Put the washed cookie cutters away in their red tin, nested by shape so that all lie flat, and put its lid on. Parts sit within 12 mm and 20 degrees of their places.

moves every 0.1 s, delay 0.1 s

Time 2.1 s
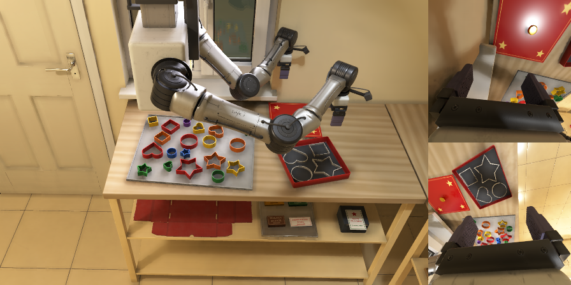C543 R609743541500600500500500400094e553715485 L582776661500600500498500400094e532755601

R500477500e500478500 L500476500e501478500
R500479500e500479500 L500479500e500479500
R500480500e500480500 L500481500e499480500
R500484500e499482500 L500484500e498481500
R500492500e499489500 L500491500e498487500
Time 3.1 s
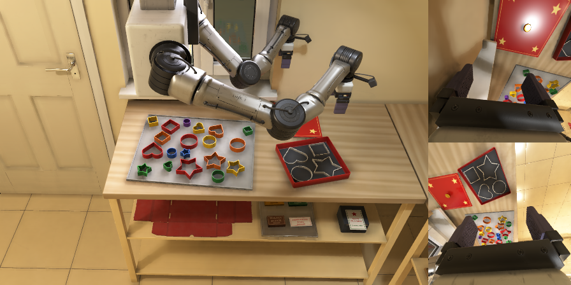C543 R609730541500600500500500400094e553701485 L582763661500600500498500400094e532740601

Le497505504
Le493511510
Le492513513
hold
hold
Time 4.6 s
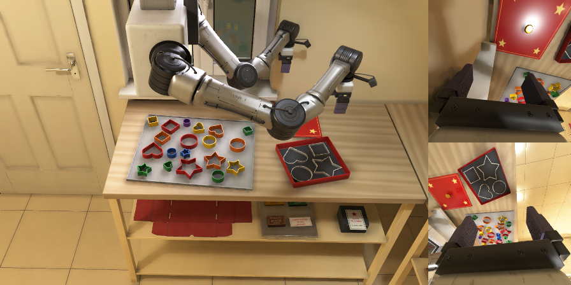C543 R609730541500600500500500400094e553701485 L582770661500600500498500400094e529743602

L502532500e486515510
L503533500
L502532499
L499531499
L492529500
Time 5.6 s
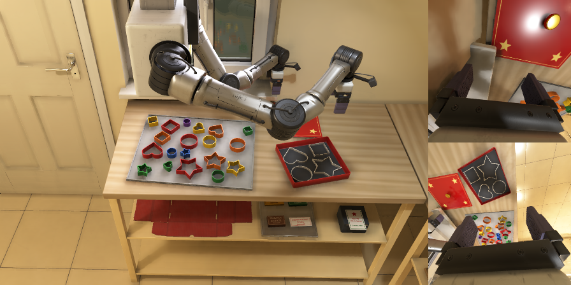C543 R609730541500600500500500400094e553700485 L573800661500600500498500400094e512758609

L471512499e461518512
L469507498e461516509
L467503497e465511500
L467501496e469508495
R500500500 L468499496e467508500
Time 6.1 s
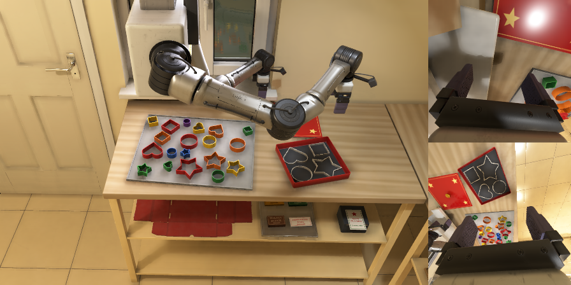C543 R609730541500600500500500400094e553700485 L557805660500600500498500400094e492767613

L468499497e466507501
L468499498e469504497
L468499496e467504500
L468498496e464503503
L467498497e467501500
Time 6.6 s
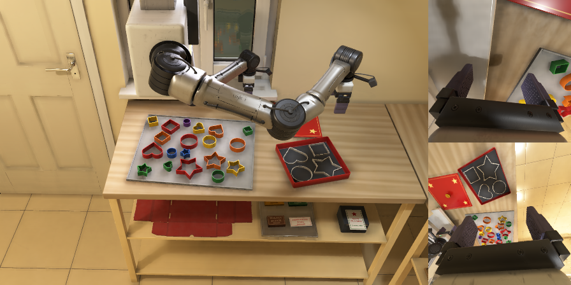C543 R609730541500600500500500400094e553701485 L540804658500600500498500400094e475770612

L469498496e467499499
L470498494e465499503
L470497494e465497501
L469496493e464496502
L469495492e462494504
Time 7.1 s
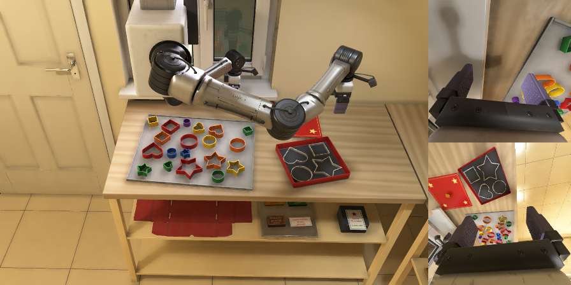C543 R609730542500600500500500400094e553700485 L523803656500600500498500400094e456770613

L469494493e460493508
L469495494e461491507
L468496494e463489503
L468495495e461486506
L468494496e462485506
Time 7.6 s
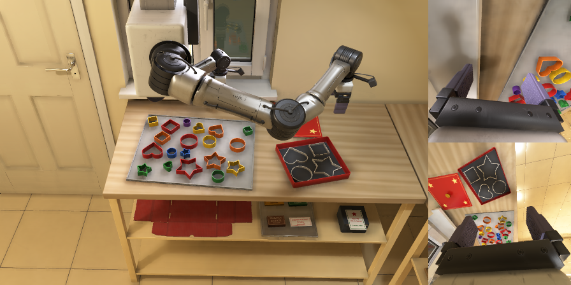C543 R609730541500600500500500400094e553701485 L506800652500600500498500400094e435765615

L468495498
L469496496e465482502
L472497496e466480507
L475497498e472482503
L482497498
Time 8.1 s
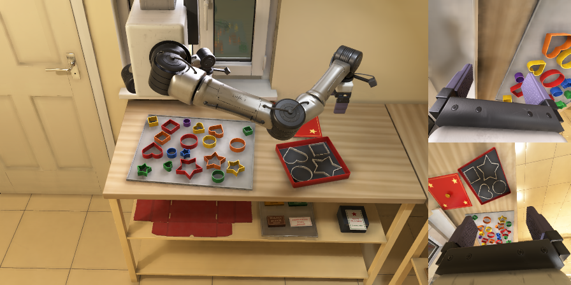C543 R609730542500600500500500400094e553700485 L490797650500600500498500400094e416756618

L488498498
L493498500
hold
hold
hold
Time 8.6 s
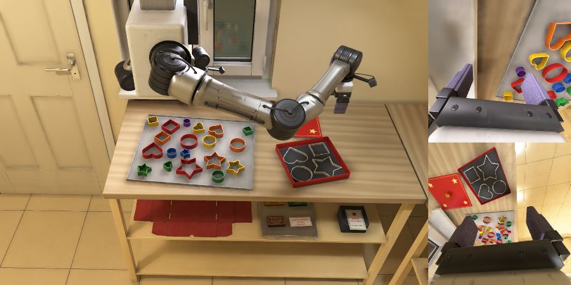C543 R609730541500600500500500400094e553701485 L485796650500600500498500400094e410751617

hold
R499501502502501500500
R497504506505502501500
R495507510508504502500
R494510513511506503500e496510497
R492511517515509505500e494513495
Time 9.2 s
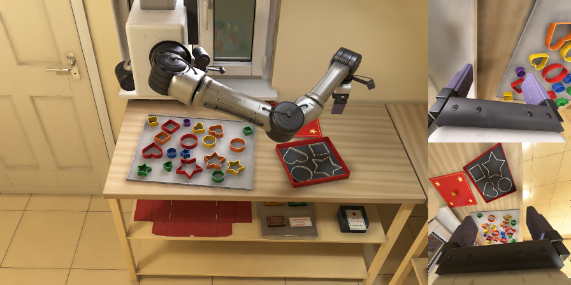C543 R608732545498600509495508400094e552703484 L485796650500600500498500400094e410752617

R490510520519511506500e493518495
R489510523521513508500e490522494
R488508524524516510500e488524493
R487504525527519513500e485527492
R487500524529521517500e483529491
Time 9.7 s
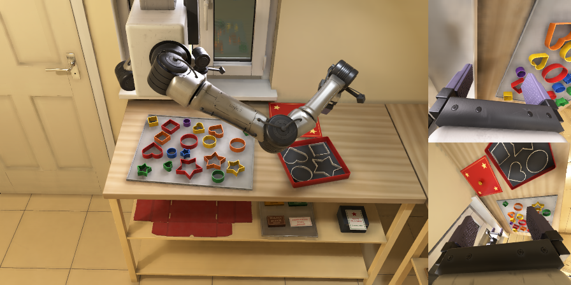C543 R602737556491588546468542415094e548712482 L486796650500600500498500400094e410752617

R489495522531524521500e480531491
R492490516532526524500e477532490
R495485509534527528500e473533489
R499482501536528532500e470533489
R504479491537529537500e467533488
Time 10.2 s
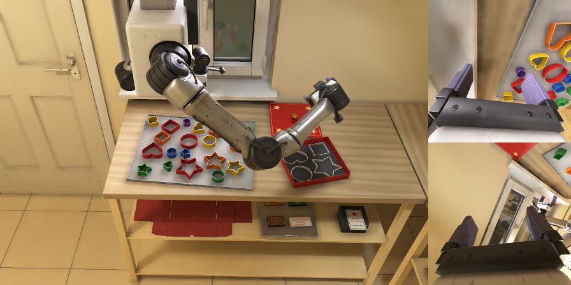C543 R598732565495543590418550472094e537729477 L485796650500600500498500400094e410752617

R510480478538529541500e464532488
R514483465540528543500e460532488
R517488451543527545500e457530488
R519496438545526547500
R518505427546525548500
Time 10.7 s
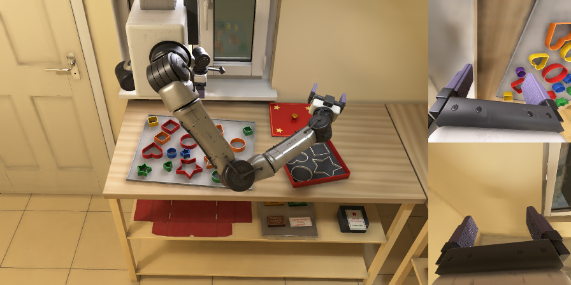C543 R604723548537483591410471531094e518745470 L485796650500600500498500400094e410752617

R514516417548524548500
R507527411550524546500
R499537408551524544500
R489546408552524542500
R479553410552525539500
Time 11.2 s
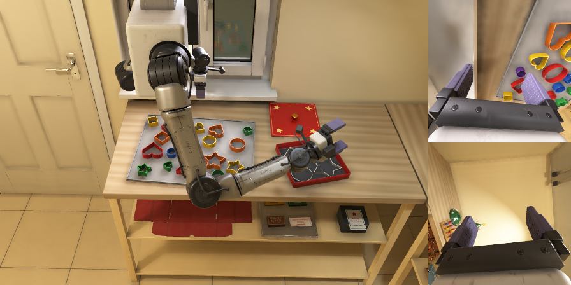C543 R608736502589478539479403492094e491754463 L485796650500600500498500400094e410752617

R468557414551527537500
R458558422549528534500e449498489
R449557430547529531500e451494489
R441555440545530529500e453491490
R436550449542530528500e456488490
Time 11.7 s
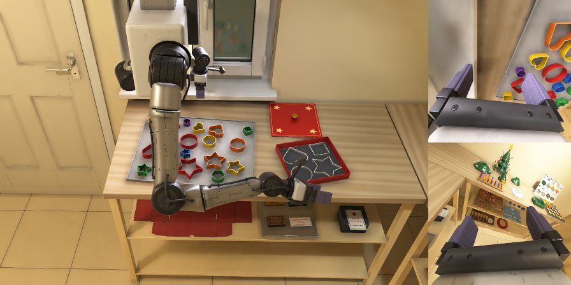C543 R587766461596528491507447416094e464754456 L485796650500600500498500400094e410752617

R433544459538530526500e459486490
R431537467534531525500e462484490
R431529476531530524500e465482490
R432522483527528523500e468481491 L500500500
R435516488523527522500e472481491
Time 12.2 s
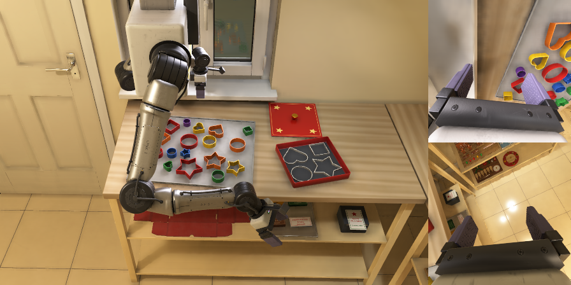C543 R551786443562576481466504406094e442746451 L485796650500600500498500400094e410752617

R439510492520525521500e475481492
R444505496517523519500e478481492
R449501498514521518500e481481493
R455498500511518517500e485483493
R461496501509515515500e488485494
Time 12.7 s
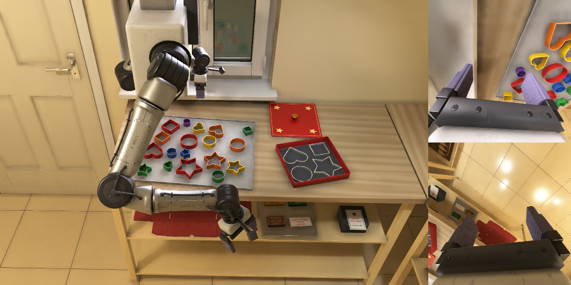C543 R520789440524597491427512433094e429736447 L485796650500600500498500400094e410752617

R467495502507513513500e490487495
R472494502506511511500e492489496
R479495502504508509500e494491496
R485496502503506507500e496493497
R491497501502503504500
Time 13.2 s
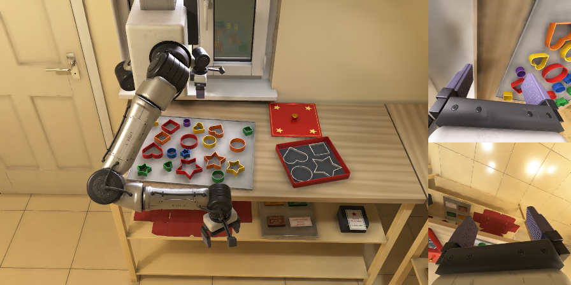C543 R505787441503600499413502450094e423730445 L485797650500600500498500400094e410752617

R496499500501501502500
hold
R500500500
hold
hold
B495500500
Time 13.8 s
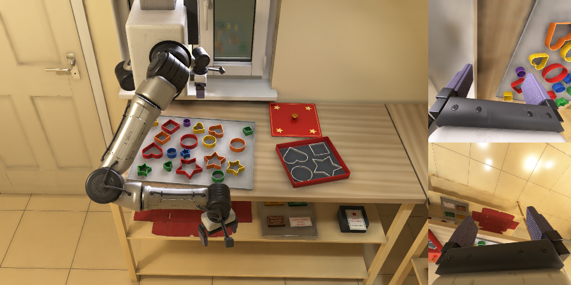C543 R503786441500600500412500452094e423728444 L485797650500600500498500400094e410752617

B481500500
B466500500
B456501501
B456501501
B465500500
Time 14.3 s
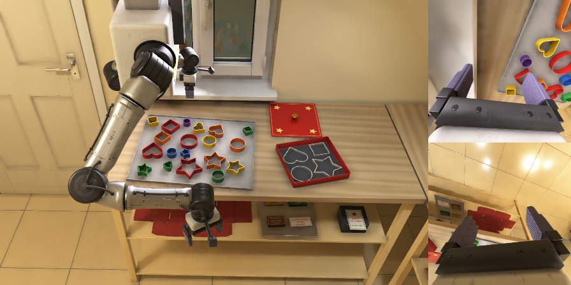C543 R489786441500600500412500452094e411728445 L470797650500600500499500400094e398752617

B482500500
B496500503
B503500510
B502500519
B501500529
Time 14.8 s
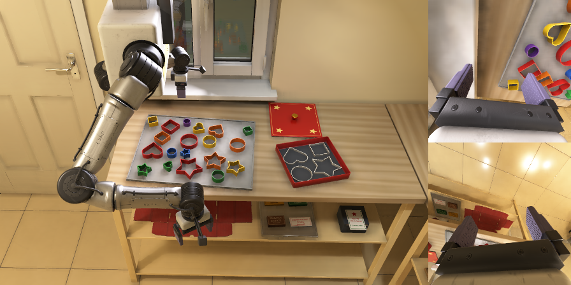C543 R485786442500600500413500450094e403729444 L463796651500600500500500400094e388752616

B500500537
B500500544
B499500552
B499500559
B500500565
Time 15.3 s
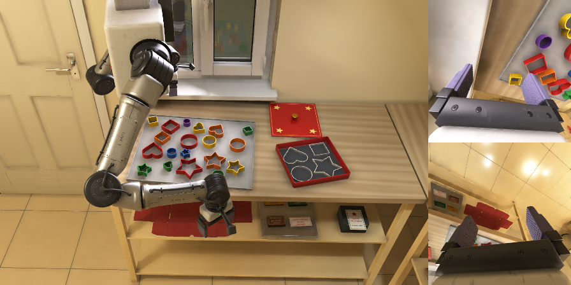C543 R504786452500600500422500437094e421728441 L449797654500600500516500401094e382751609

B500500570
B500500574
B500500578
B500500581
B500500584
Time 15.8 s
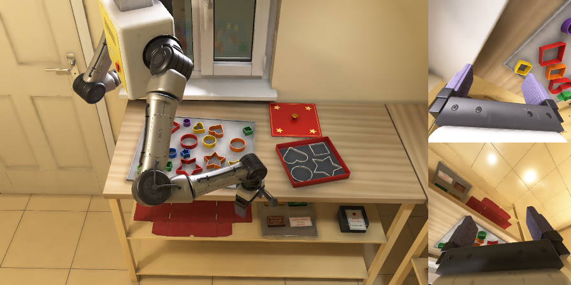C543 R533786475500600500442500418094e455728442 L426797655500600500542500409094e374751594

B500500583
B500500583
B500500582
B500500581
B500500578
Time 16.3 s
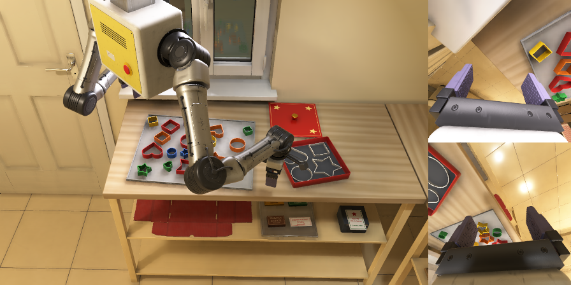C543 R558786509500600500470500405094e494728454 L400797648500600500568500427094e369751574

B500500574
B500500569
B500500564
B500500558
B500500550
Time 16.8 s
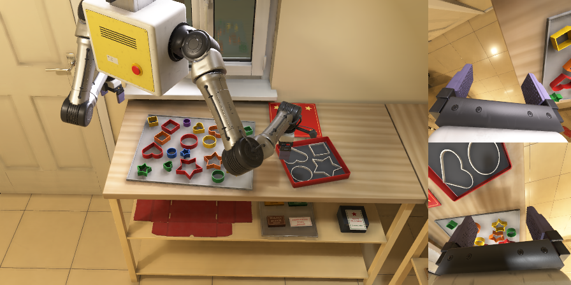C543 R569786543500600500495500400094e522728474 L381797636500600500585500447094e370751556

B500500543
B500500535
B500500527
B500500518
B500500510
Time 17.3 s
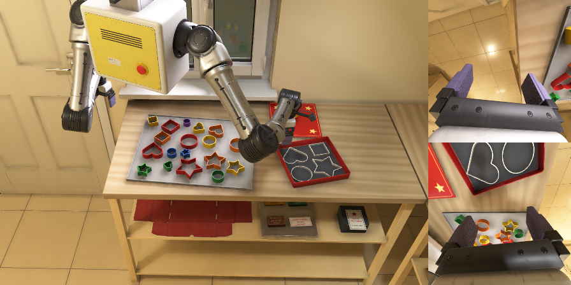C543 R571786561500600500509500400094e535728488 L373797628500600500591500459094e373751547

hold
hold
R499500500
R496501501500499500500
R491503502500498500500
R484504505500496500500
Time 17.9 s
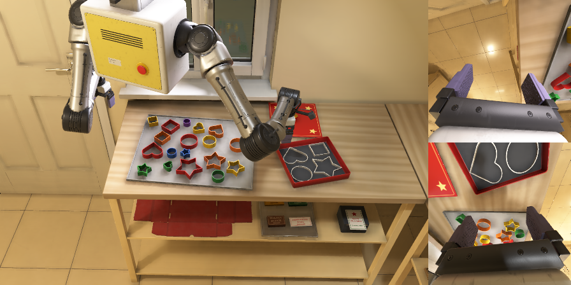C543 R571786563500600500510500401094e537729490 L372797628500600500591500460094e373752546

R478505507500495500500
R471506510500493500500
R465508512500492500500
R460511513500491500500
R456513513500490500500
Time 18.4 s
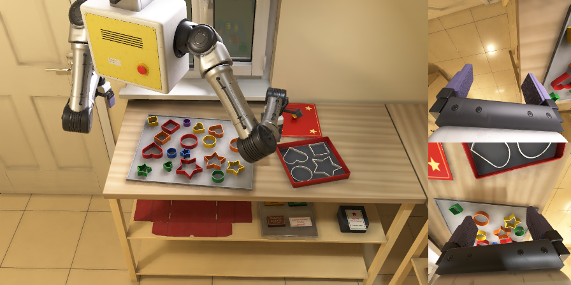C543 R558789567500600500521500402094e534731490 L372797628500600500591500460094e373752546

R453513513500489501500
R454512514500489501500
R454512514500489500500
R454511514500489500500
R453511515500489500500
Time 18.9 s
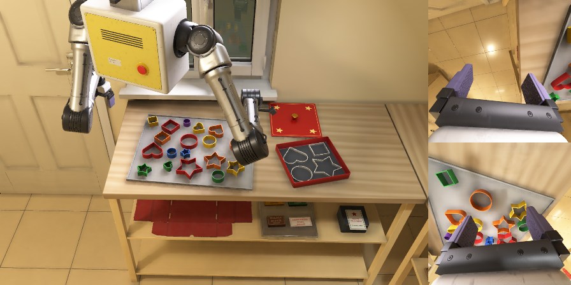C543 R534796575500600500540500408094e529739494 L372797628500600500591500460094e373752546

R453511516500489501500
R453512516500489501500
R454512516500489500500
R454513516500489500500
R454514515500490501500
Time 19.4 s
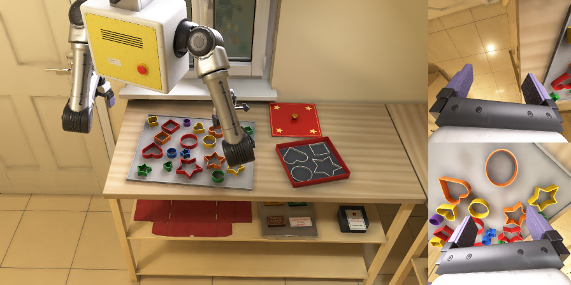C543 R509802583500600500558499418094e520750502 L372797628500600500591500460094e373751546

R454514514500490501500
R455513513500490500500
R459513512501492500500e481514517
R465513511501493500500e484511516
R471513508500494500500
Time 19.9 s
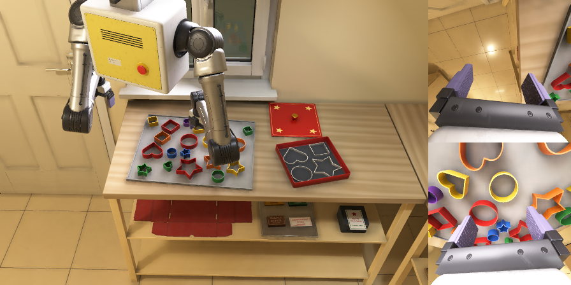C543 R485810590500600500571500430094e508760512 L372797628500600500591500460094e373752546

R475513507500495501500
R481513505
R487511504500499500500
R491509503
R494507502
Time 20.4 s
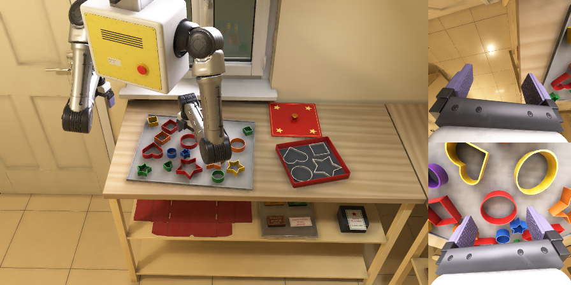C543 R473817594500600500576500435094e501763518 L372797628500600500591500460094e373752546

hold
hold
R500500500
hold
R500501499
R500504498
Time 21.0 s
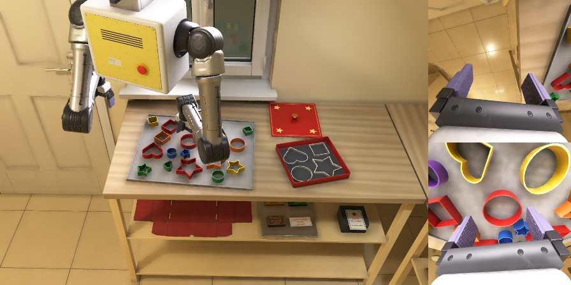C543 R471819594500600500576500435094e500764518 L372797628500600500591500460094e373752546

R501509497
R501513497
R501515497500500501500
R500513497
R500509498
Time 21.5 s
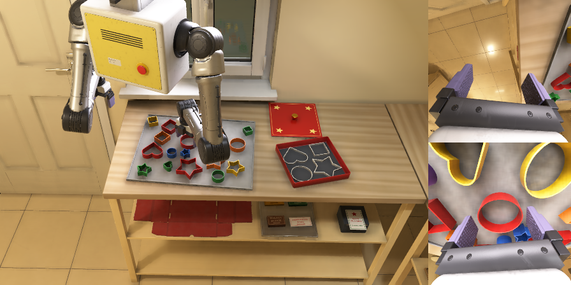C543 R472824593500600500576500435094e500763518 L372797628500600500591500460094e373752546

R500505500
hold
hold
R500499500500500500497
hold
hold
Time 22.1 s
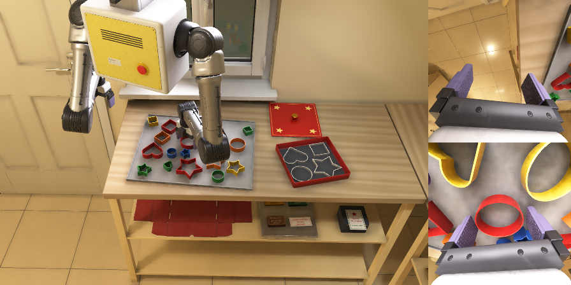C543 R472826593499600500576500435094e500763518 L372797628500600500591500460094e373752546

hold
R500500500500500500497
R500500500500500500497
hold
R500500500500500500497
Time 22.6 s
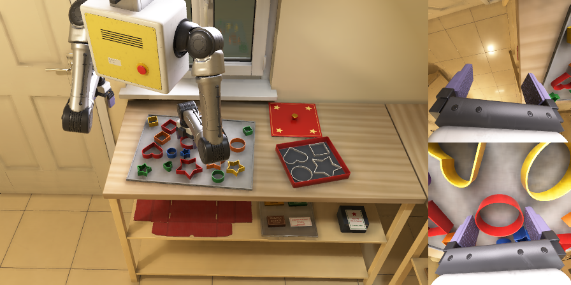C543 R472826593499600500576500435088e500763518 L372797628500600500591500460094e373752546

hold
R500500500500500500497
hold
R500500500500500500497
hold
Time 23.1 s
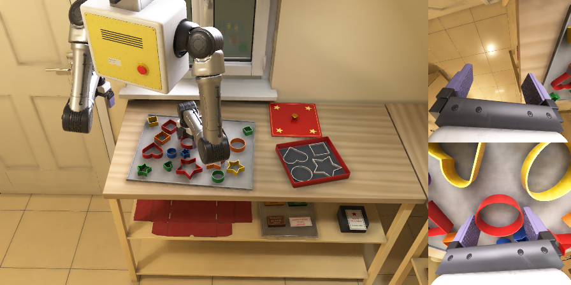C543 R472826593499600500576500435082e500763518 L372797628500600500591500460094e373752546

R500500500500500500497
hold
hold
R500500500500500500497
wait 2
R500496500
R501490500
R501482500
R503477499
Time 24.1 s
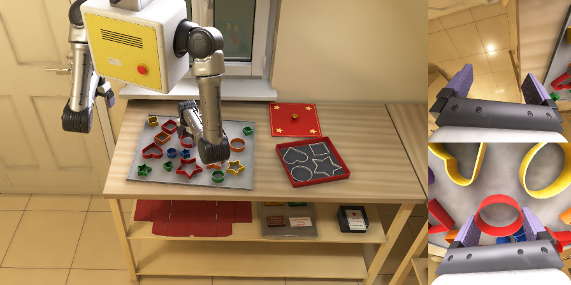C543 R472823593499600500576500435079e500763518 L372797628500600500591500460094e373752546

R512475496500500499500e513496493
R524477491
R537485487
R544494484
R548499482
